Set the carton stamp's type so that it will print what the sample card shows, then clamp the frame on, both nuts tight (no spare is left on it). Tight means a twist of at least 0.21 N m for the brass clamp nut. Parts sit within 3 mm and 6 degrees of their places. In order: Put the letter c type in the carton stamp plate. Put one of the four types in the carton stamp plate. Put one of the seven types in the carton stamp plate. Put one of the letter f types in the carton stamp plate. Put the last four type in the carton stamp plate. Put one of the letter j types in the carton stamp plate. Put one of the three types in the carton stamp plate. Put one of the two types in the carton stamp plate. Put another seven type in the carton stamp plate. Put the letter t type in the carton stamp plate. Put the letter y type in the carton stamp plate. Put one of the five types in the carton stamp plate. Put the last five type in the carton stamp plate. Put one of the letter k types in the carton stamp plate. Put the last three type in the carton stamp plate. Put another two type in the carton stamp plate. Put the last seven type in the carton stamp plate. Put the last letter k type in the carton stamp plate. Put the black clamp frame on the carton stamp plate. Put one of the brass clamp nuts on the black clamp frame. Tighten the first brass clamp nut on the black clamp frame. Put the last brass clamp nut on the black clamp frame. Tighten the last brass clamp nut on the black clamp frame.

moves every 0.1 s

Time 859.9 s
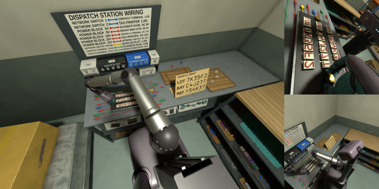C556 R434682355500600501590500457022t517528624i523565625m506564624r490543556l478541551e486595344

R501499500500578500500e544513524
R501500500500578500500t501519494m499492497e559515527
R501500500500578501500e574520529
R501500500499578501500e583522526
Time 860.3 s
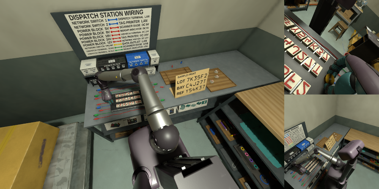C556 R434682355501600502521501402021t517528624i523565625m506564624r490543556l478541551e501600351

R500499500499577502500e584513519
R500499500499569502500
R500499499499560502500t501521494i499489497m500491497
R500498499499552502500
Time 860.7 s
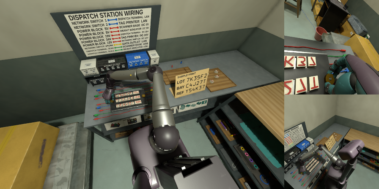C556 R434682355501600501450501414015t516532623i523562624m505561623r490543556l478541551e523602355

R500499498499546501500e537486498
R500499498500541501500t502517495e531488497
R500499498500537501500t503514495i498492498m501497499
R500499498500534501500t504516495m501496499
